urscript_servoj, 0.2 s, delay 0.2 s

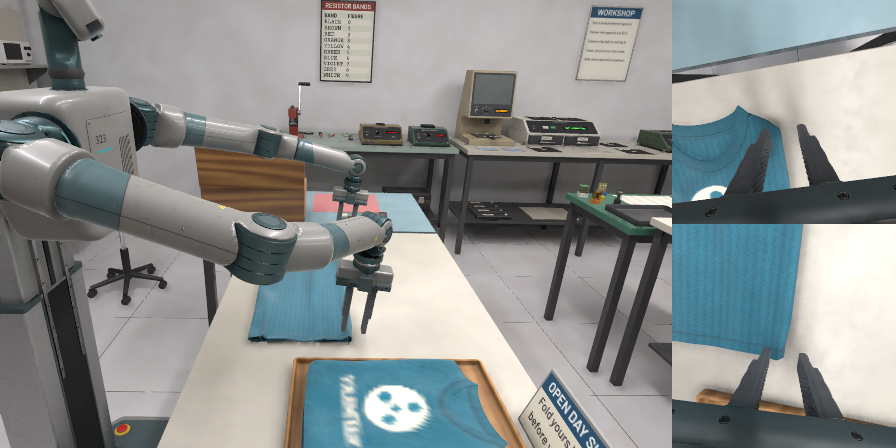R joints 73 11 -90 65 82 -85 -35, 665 -28 43, -13 0 -99, 99 0 -13, 38. L joints 73 47 -87 39 89 -82 -98, 662 613 44, -13 0 -99, 99 0 -13, 38. Torso joints 771. Base. Camera 590 -935 651, 2 94 -35, 100 -1 3
servoj([1.2810, 0.1838, -1.5625, 1.1371, 1.4320, -1.4799, -0.6099]) # right
rq_move(179) # right
servoj([1.2689, 0.8155, -1.5193, 0.6731, 1.5489, -1.4277, -1.7162]) # left
rq_move(180) # left
set_torso([0.771])
set_base([0.000, 0.000, 0.0000])

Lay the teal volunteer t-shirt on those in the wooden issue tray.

servoj([1.3759, 0.2415, -1.5603, 1.3929, 1.3992, -1.5013, -0.4128]) # right
rq_move(143) # right
servoj([1.3424, 1.0332, -1.4948, 1.1087, 1.5167, -1.4170, -1.4977]) # left
rq_move(144) # left
set_base([0.000, 0.000, -0.0001])
